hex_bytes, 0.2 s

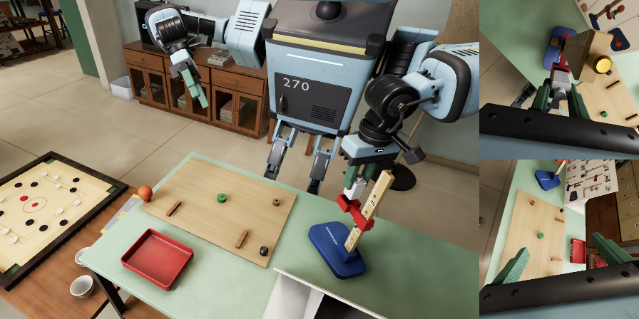R -96 333 668, 43 66 -62, -10 -64 -76, 110. L 288 409 430, 1 100 -4, -97 0 -24, 29. Base. Camera 638, 3 63 77, 100 -4 0

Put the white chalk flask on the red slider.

8008008008008008000007FB7F9854800800800FFF800800800
